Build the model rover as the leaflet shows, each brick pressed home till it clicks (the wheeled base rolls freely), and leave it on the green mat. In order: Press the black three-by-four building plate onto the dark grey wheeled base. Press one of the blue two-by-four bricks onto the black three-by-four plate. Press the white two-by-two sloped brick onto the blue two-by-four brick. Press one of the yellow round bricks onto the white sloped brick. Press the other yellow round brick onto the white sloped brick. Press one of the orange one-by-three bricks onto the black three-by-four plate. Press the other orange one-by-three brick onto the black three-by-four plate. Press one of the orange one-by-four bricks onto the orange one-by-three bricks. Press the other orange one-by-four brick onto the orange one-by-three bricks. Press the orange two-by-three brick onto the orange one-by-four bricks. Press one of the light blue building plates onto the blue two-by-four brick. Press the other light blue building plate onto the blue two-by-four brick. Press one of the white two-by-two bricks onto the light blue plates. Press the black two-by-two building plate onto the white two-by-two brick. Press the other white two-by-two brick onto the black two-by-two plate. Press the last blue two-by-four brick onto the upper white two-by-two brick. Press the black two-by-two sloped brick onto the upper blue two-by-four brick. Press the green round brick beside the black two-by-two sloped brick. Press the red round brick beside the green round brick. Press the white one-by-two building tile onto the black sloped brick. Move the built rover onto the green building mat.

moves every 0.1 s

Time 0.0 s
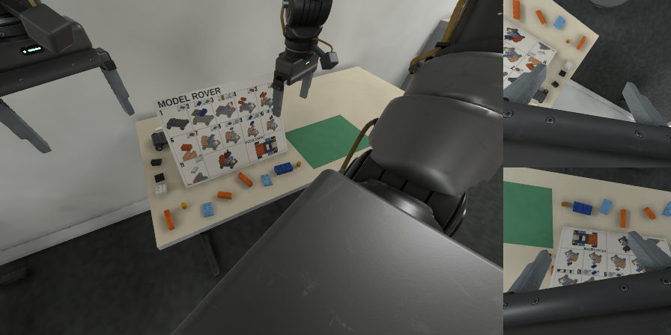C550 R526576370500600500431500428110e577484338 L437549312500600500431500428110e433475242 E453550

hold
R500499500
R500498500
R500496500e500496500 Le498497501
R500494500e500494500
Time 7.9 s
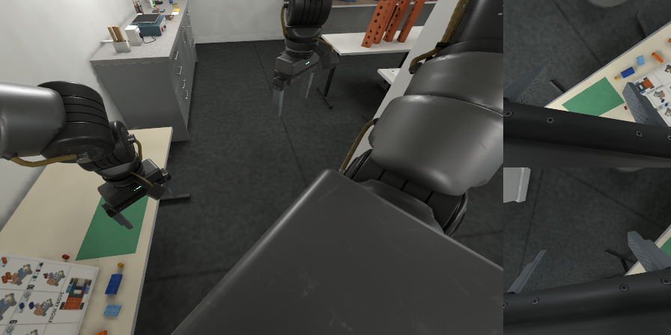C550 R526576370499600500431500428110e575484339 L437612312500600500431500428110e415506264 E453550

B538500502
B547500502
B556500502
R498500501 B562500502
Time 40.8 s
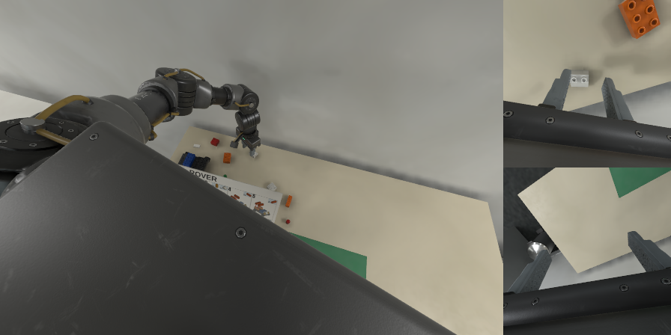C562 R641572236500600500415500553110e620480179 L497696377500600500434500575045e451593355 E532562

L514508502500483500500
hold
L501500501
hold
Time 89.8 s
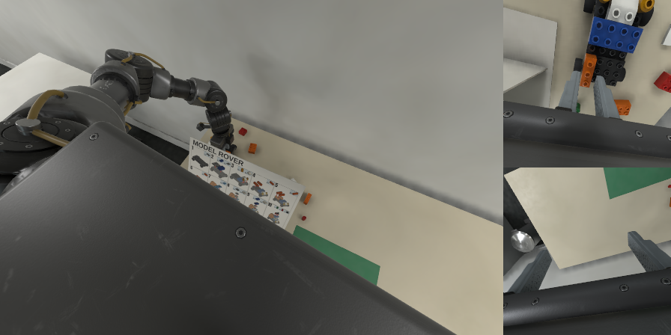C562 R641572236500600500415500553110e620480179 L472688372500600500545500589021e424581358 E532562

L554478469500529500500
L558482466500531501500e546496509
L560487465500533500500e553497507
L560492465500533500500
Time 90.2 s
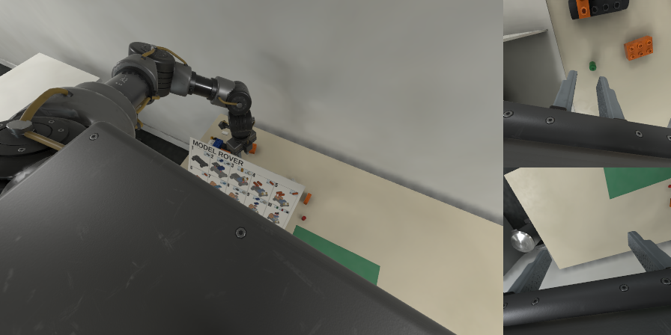C562 R641572236500600500415500553110e620480179 L493680360500600501577499564029e440580361 E532562

L559496465499533500500
L559499465499533500500
L562500465500534500500
L560501465500533500500
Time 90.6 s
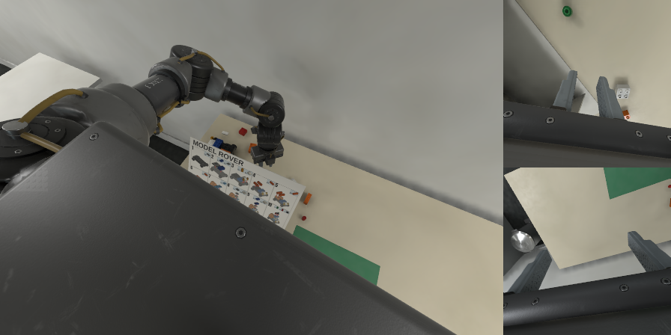C562 R641572235500600500415500553110e620480179 L516679346500600500597500524029e464582359 E532562

L560505464500533500500
L558510465500532500500e564503474
L556521467500530500500
L553529469500528500500
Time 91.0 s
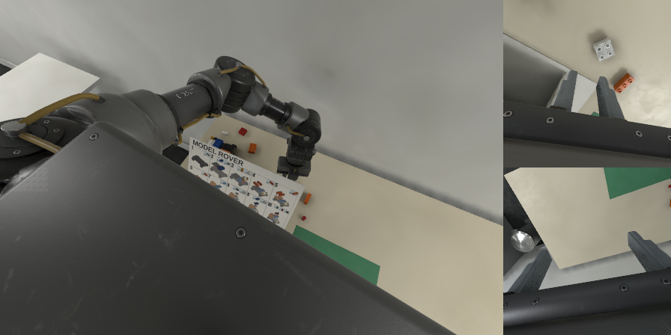C562 R641572236500600500415500553110e620480179 L539683333500600500598500481029e489583349 E532562

L547532471500526500500
L542529475501523499500
L532524481501518499500
L523519487500513499500
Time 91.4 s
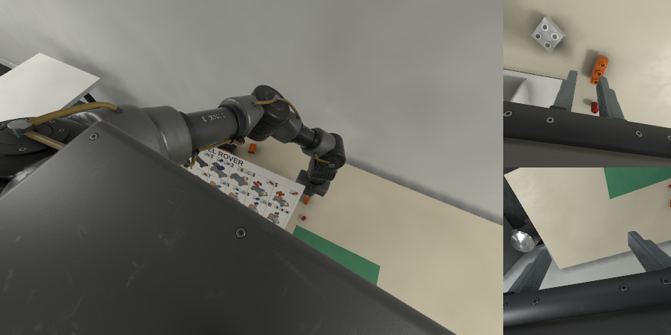C562 R641572236500600500415500553110e619480179 L555695323500600500587500451029e507589332 E532562

L512511493
hold
hold
hold
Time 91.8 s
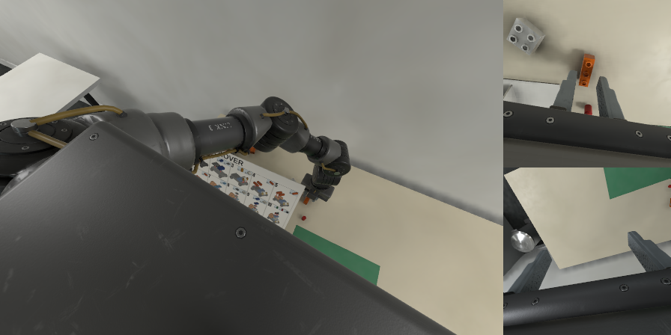C562 R641572236500600500415500553110e620480179 L559697321500600499584500446029e510591327 E532562

hold
L499508501
L499515502
L499517501
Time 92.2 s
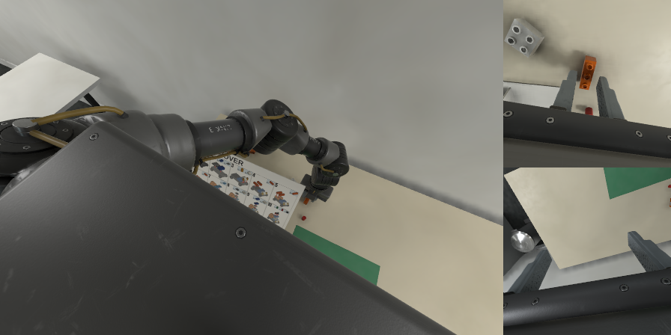C562 R641572236500600500415500553110e620480179 L558700321500600499584500446029e510593325 E532562

L500512501501499500500
L500508500
L500505500
L500503500
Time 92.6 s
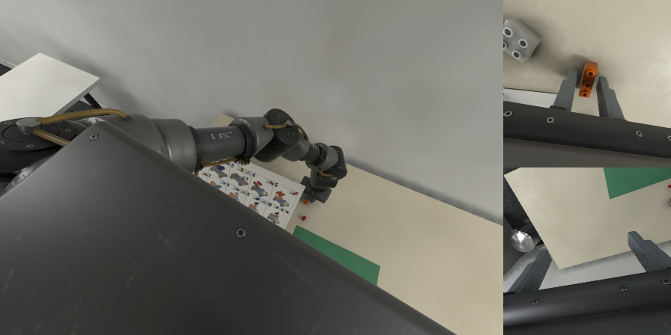C562 R641572236500600500415500553110e620480179 L559704321500600500585500447029e511595322 E532562

hold
hold
L500500500500500500471
hold
hold
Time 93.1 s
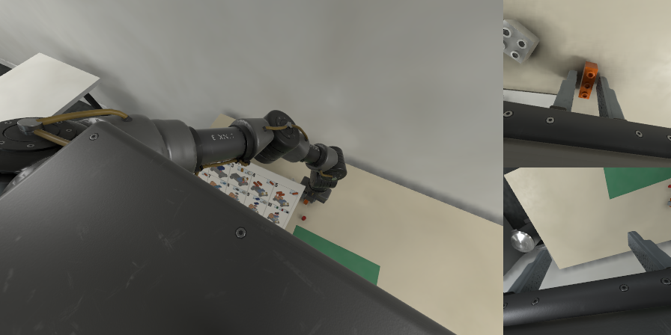C562 R641572236500600500415500553110e620480179 L559704321500600500585500447022e511596321 E532562

hold
hold
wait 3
L500493500
L499485501
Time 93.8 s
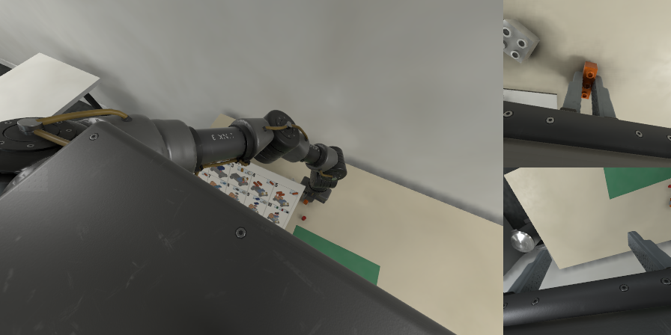C562 R641572236500600500415500553110e620480179 L559704321500600500585500447014e511595322 E532562

L496469504500498500500
L491455507500495500500
L486443511499492500500e480463545
L479442515499488500500
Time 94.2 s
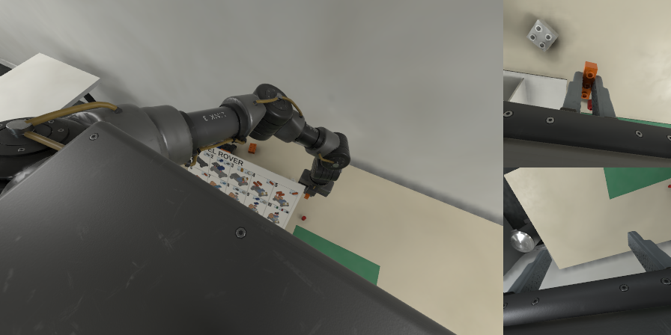C562 R641572236500600500415500553110e620480179 L556688323501600501588500452014e506586336 E532562

L467460525499481501500
L454482534500473501500
L445499540499469501500
L442505543500467500500
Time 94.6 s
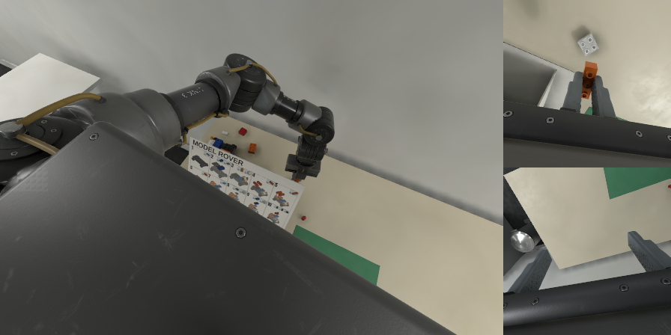C562 R641572236500600500415500553110e620480179 L541678335500600500598500481014e489580351 E532562

L442507543500467500500
L442507542500467500500
L444506542500468500500e442500516
L444506541500468500500e445498512
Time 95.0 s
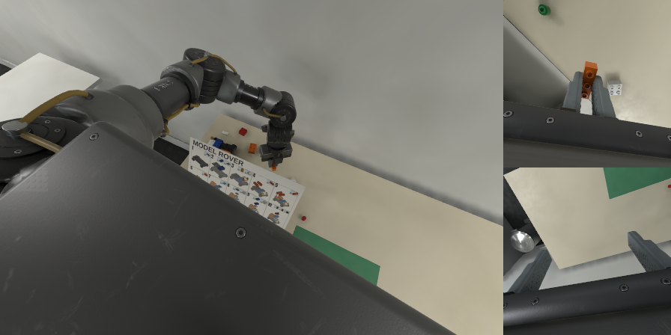C562 R641572235500600500415500553110e620480179 L519681352500600500597500525014e466582358 E532562

L445506541500468500500
L443507542500467500500
L444507542500468500500
L444507541500468500500
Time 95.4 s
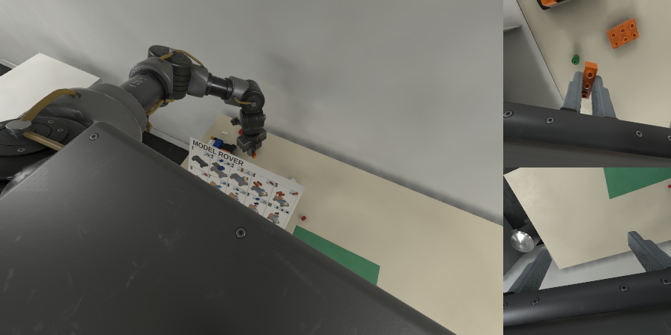C562 R641572235500600500415500553110e620480179 L497683368500600500577500564014e446582361 E532562

L448508539500470500500
L452510535500472500500
L462513529501478500500
L473516520501484500500
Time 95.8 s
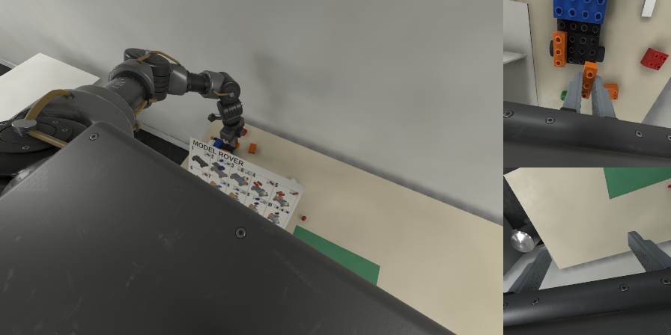C562 R641572236500600500415500553110e620480179 L479687382500600500548500587014e434583359 E532562

L486515511501492500500
L495511504500497500500
L500505501
hold
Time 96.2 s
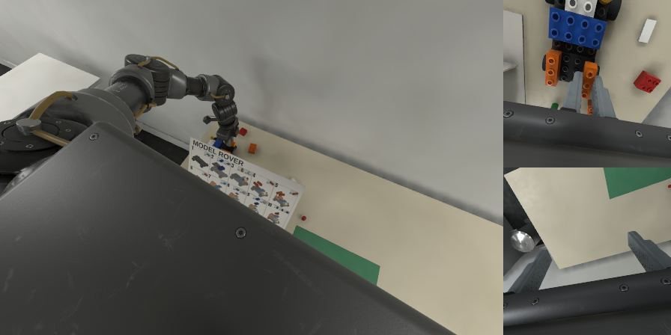C562 R641572235500600500415500553110e620480179 L475692385500600500542500591014e434585358 E532562

hold
hold
L499502500
L498504500
L498505500
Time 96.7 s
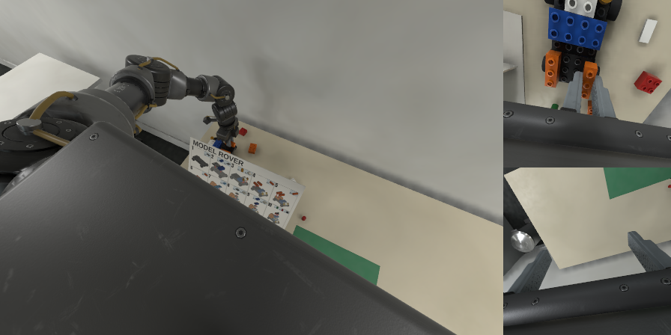C562 R641572236500600500415500553110e620480179 L475693385500600500542500591014e434586358 E532562

L499503500500499500500
L500502500
hold
hold
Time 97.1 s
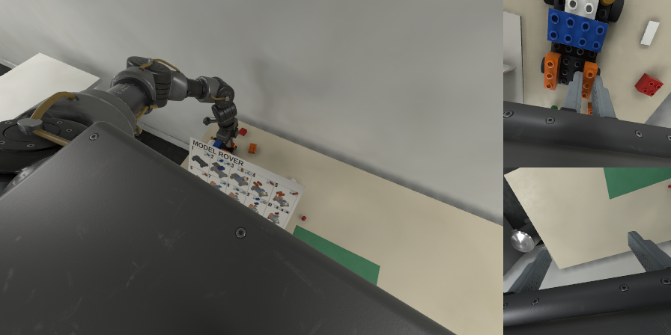C562 R641572236500600500415500553110e620480179 L474694385500600500541500591014e434586358 E532562

hold
L500501500
L500503500
L499503499
L499502498
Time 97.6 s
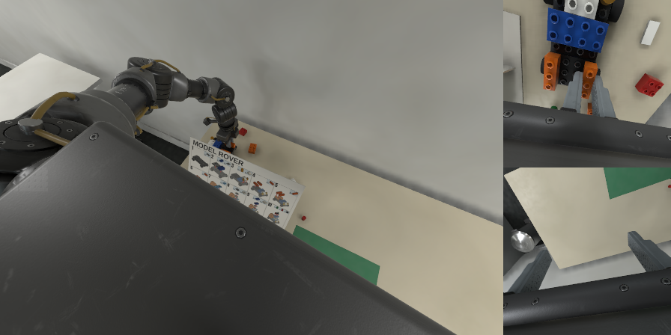C562 R641572236500600500415500553110e620480179 L474694385500600500541500591014e434587358 E532562

hold
L499502499
L499504499
L500506500
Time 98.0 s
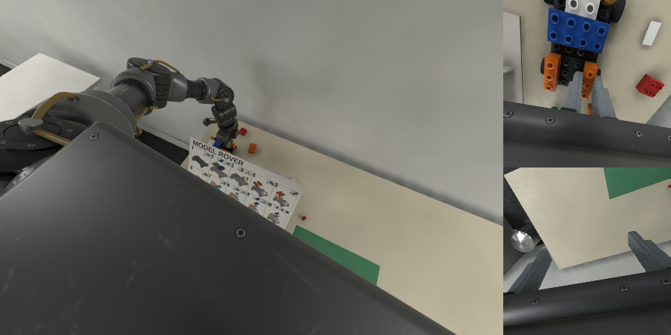C562 R641572236500600500415500553110e620480179 L474695385500600500541499591014e434587358 E532562

L500507500
L499506501
hold
hold
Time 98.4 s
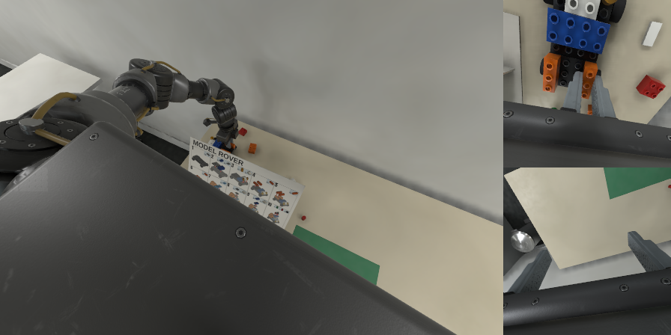C562 R641572236500600500415500553110e620480180 L474695385500600500541500591014e435588358 E532562

L500506500
hold
hold
hold
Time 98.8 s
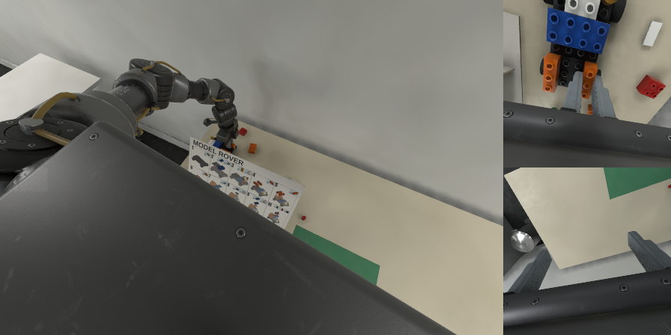C562 R641572236500600500415500553110e620480180 L474695385500600500541500591014e435588358 E532562

hold
hold
hold
L499504500500501500500
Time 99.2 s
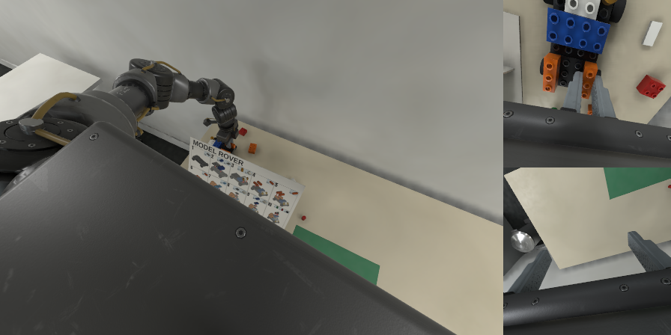C562 R641572236500600500415500553110e620480180 L474695385500600500541500591014e435588358 E532562

L499502500e500497502
hold
L500501500500500500514
L500501500500500500507
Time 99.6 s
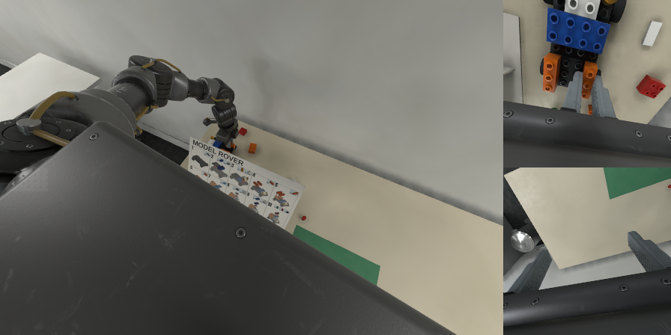C562 R641572236500600500415500553110e620480179 L474695385500600500541500591014e435586358 E532562

hold
hold
L499499500
L499487500
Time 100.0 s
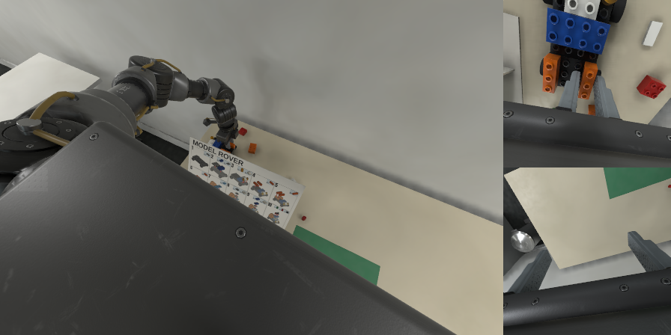C562 R641572235500600500415500553110e620480179 L474695384500600500542500591021e435586358 E532562

L496475499500501500500
L479471495500505500500
L460478490500510500508
L443489486500513500500
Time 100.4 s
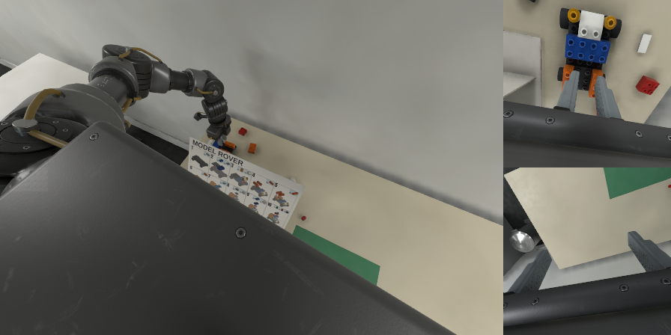C562 R641572236500600500415500553110e619480179 L464685382500600500549500587029e424580359 E532562

L438496485500515500500
L436501482499515500500
L438501480499515500500
L440501475500515500500
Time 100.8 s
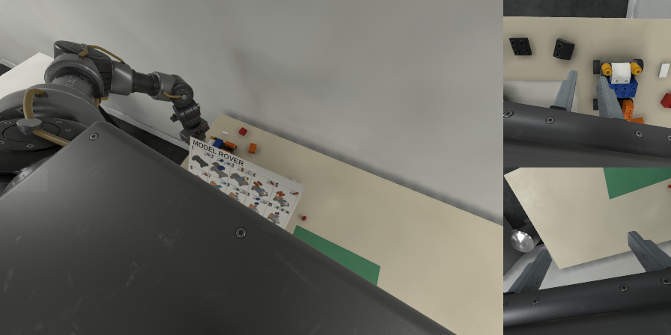C562 R641572235500600500415500553110e620480179 L440685375500600500566500575029e404574352 E532562

L443502470500515500500
L447503463500515500500e459484476
L451503457500515499500e463484476
L457502450500515499500
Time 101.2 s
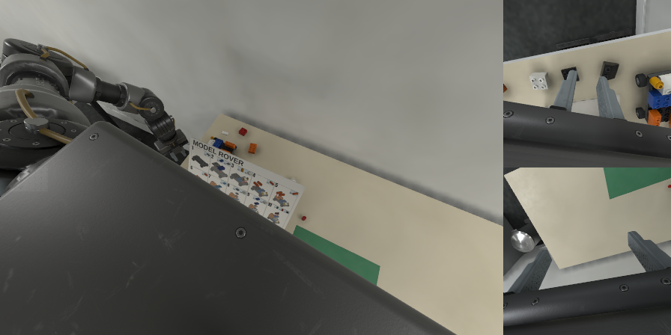C562 R641572236500600500415500553110e620480179 L420686361500600500580500561029e388569343 E532562

L463502444500515500500
L476501440500515500500
L489501438499515500500
L506501438499516500500
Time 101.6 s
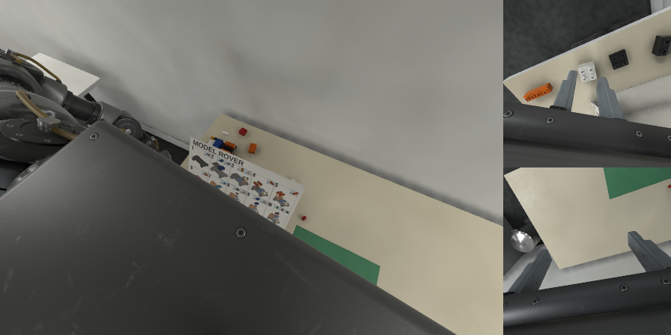C562 R641572236500600500415500553110e620480179 L412687338500600500590500543029e377565335 E532562

L521502440500516500500
L534504446500515500500
L542505451500514500500e521529512
L547507456500515500500e530536516
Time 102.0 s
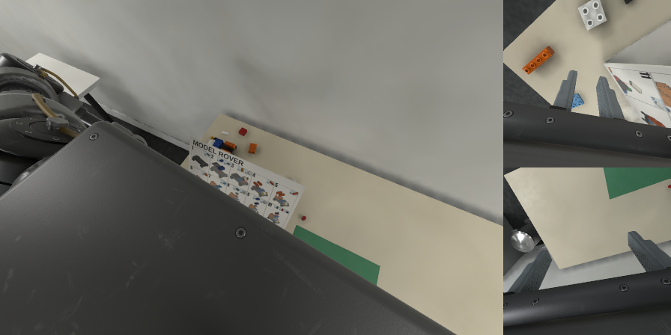C562 R641572236500600500415500553110e620480179 L425688317500600500597500524029e381572336 E532562

L549508460500515500500e538541517
L552510462499515500500e546546516
L553510463499515500500e555548515
L555509464500515500500e566550513
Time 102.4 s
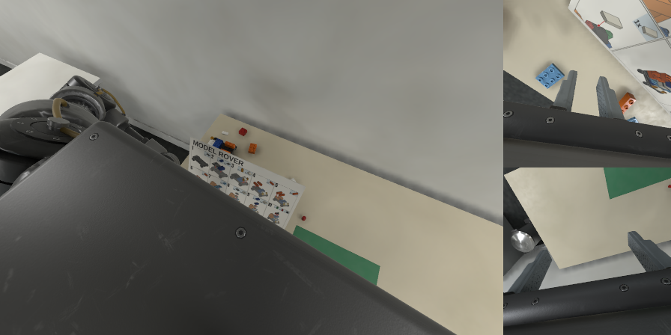C562 R641572236500600500415500553110e620480179 L445692302500600499600500503029e398589342 E532562

L553509465500515500500e575548510
L550508468500513500500e577543505
L543508472500512500500e572536499
L533509478500509500500e557527494
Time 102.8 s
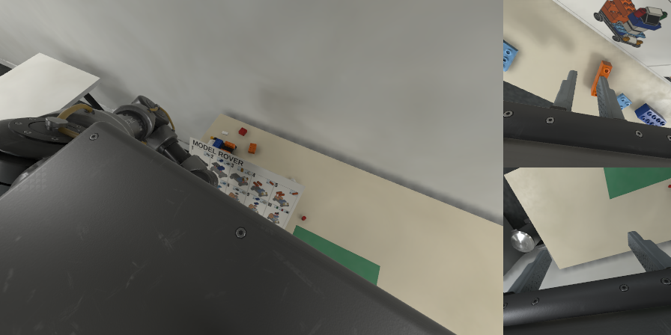C562 R641572235500600500415500553110e619480179 L463695290500600500599500486029e425605344 E532562

L523511484500507500500
L511508492
L504504497
hold
